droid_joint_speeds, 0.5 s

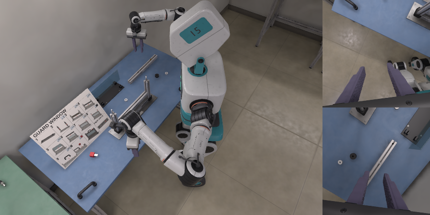R joints 115 73 -107 94 -82 97 -62, 433 -448 1012, -1 0 -100, 99 -14 -1, 36. L joints 147 71 -123 113 -67 103 39, 359 358 1103, 0 0 -100, 0 -100 0, 56. Torso joints 372. Base. Camera 216 820 2116, 3 -57 -82, -100 -4 -1

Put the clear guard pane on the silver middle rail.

[0.00, -0.01, 0.00, 0.00, 0.00, 0.00, 0.01, 0.72, 0.01, 0.01, 0.00, 0.01, 0.00, 0.01, 0.00, 0.56, 0.000, 0.000, 0.000, 0.510]
